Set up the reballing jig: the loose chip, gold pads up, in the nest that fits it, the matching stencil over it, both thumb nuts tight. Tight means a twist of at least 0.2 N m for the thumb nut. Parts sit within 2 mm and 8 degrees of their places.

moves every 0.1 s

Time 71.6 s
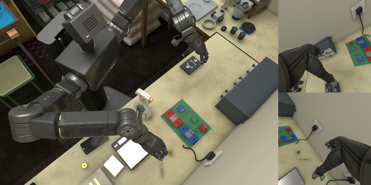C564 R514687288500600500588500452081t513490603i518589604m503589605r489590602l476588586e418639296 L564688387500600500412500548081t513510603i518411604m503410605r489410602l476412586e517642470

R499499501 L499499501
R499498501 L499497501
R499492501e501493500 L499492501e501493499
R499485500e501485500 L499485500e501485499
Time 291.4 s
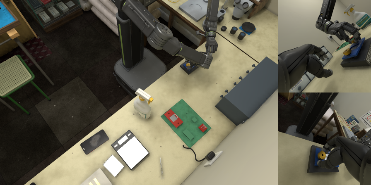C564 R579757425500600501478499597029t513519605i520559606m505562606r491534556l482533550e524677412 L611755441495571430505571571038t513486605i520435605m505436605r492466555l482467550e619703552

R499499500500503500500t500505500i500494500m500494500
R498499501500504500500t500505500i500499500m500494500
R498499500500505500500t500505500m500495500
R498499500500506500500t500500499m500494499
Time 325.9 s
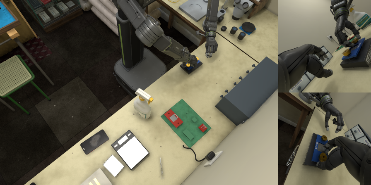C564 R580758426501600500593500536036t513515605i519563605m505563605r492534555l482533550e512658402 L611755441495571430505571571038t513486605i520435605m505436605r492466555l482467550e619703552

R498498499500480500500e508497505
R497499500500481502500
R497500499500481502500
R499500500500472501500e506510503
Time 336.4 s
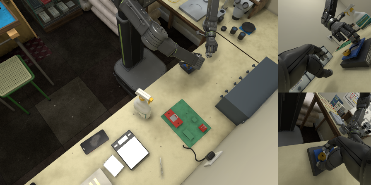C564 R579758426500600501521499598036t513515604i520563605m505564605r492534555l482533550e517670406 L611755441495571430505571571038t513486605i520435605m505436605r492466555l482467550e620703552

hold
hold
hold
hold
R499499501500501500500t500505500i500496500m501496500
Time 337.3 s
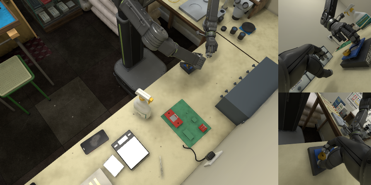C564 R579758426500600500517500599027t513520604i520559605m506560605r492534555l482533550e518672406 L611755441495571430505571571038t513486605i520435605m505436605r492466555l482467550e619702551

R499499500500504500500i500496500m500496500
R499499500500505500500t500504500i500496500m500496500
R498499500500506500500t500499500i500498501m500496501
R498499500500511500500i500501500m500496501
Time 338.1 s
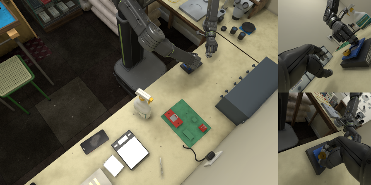C564 R579758425500600500546500589017t511525604i520555605m505554604r492534554l482533549e513669403 L611755441495571430505571571038t513486605i520435605m505436605r492466555l482467550e619702551

R499500501500531499500t504519494m500492497l501501498
R499499501500528500500t505519493i499489497r500500498l501500498
R499499501500524500500t505518494i498490498m500493498r500500498
R499500500500515500500t505520493i498490497m500492497r500500498l500500498
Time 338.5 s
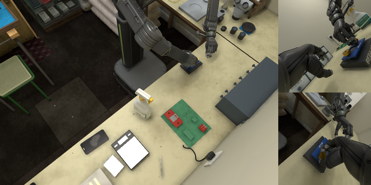C564 R579758425500600500573500568017t511525604i520555605m505553604r492534552l483533547e510664401 L611755441495571430505571571038t513486605i520435605m505436605r492466555l482467550e619702551

Rt506523491i498489496m500491496r500500498l500500498
R499500501500502500500t506526489i498487495m500490495r500500498
Rt507527488i498486495m499489495r500500498l500500498
Rt507527489r500501498
R499499501500501500500l500501499
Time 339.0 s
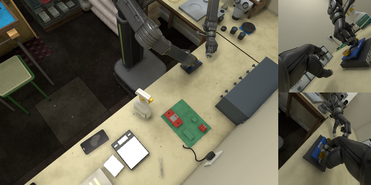C564 R579758425500600500577500563016t511525604i521554605m505553604r492534549l482533544e510663401 L611755441495571430505571571038t513486605i520435605m505436605r492466555l482467550e619702551

R499500501500506500500
R499500501500512500500
R499500501500519500500
R499500502500523500500t508527488m500490496r500501499l500501499
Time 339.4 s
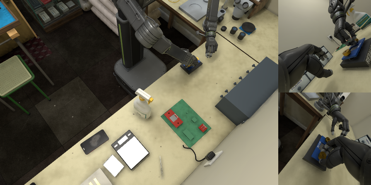C564 R579758425500600500584500554016t510525604i521554605m504553604r492534548l482534544e511660402 L611755441495571430505571571038t513486605i520435605m505436605r492466555l482467550e619702551

R500500502500524499500
R500499501500523499500e508490505
R500500501500522500500e504495503
R499500501500523501500
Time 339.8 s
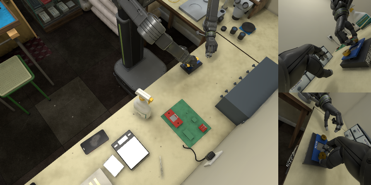C564 R579758425501600500596499529016t509525604i521553605m505553604r492535547l482535543e513656403 L611755441495571430505571571038t513486605i520435605m505436605r492466555l482467550e620702551

R499500501499524501500t511528488i497487495r499501500
R499500500499523500500
R499500500499521500500e499505499
R499500500500515500500
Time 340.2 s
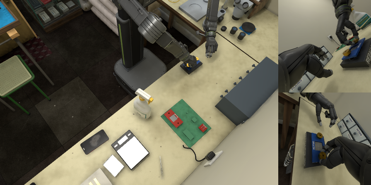C564 R579758425500600500600500502015t509525604i520553605m505553604r491536547l482535543e514656403 L611755441495571430505571571038t513486605i520435605m505436605r492466555l482467550e620703552

hold
Rt513528488i497486495m500490496
hold
hold
Rt514532484i497484493m500488494
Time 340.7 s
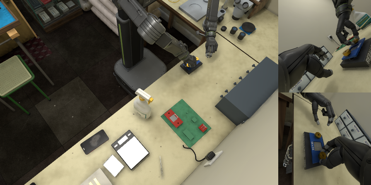C564 R579758425500600500600500496016t509525604i520554605m505553604r491536547l482535543e513657403 L611755441495571430505571571038t513486605i520435605m505436605r492466555l482467550e620703552

R500500500500502500500t514535481i497482492m499486493e499504499
R500500501500506500500t514536480i497481492m499485493
R500499501500510500500m499486494e494510496
R499499501500513500500t515536480e492514495
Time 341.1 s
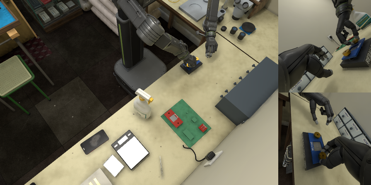C564 R579758425500600500599500489015t509525604i519554605m504553604r491536547l482535543e512658403 L611755441495571430505571571038t513486605i520435605m505436605r492466555l482467550e620703552

R499500500500516500500e490518494
R499500501500518500500e490520495
R499500501500520500500e491523496
R499500502500520500500e492523497
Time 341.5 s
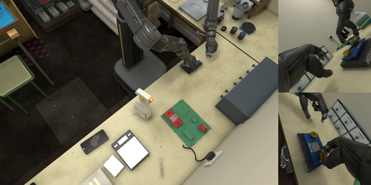C564 R579758425499600500595501469015t508526604i519554605m504553605r491536547l482535543e509665401 L611755441495571430505571571038t513486605i520435605m505436605r492466555l482467550e620702552

R499500501500519500500e493525499
R498500501500517500500t517536480e493523499
R498500501500514500500
R498500501500510499500
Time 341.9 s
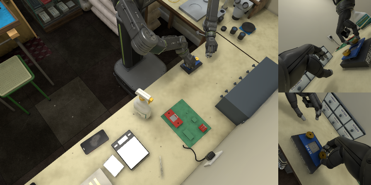C564 R579758425499600500588501453014t507527603i520554605m504552604r491536547l482535543e506672400 L611755441495571430505571571038t513486605i520435605m505436605r492466555l482467550e620703552

Rt518535480i497479491
hold
hold
R500500502i495477490m500488495
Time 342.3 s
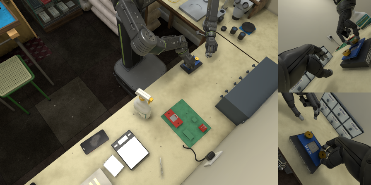C564 R578758425500600500586500449012t508528603i523554605m504551604r491536547l482535543e506673400 L611755441495571430505571571038t513486605i520435605m505436605r492466555l482467550e620703552

hold
R500500502500502501500
R500499503500505500500t516533480i501478491m501494497
R502499503500508500500t513531482i504481493m501496497
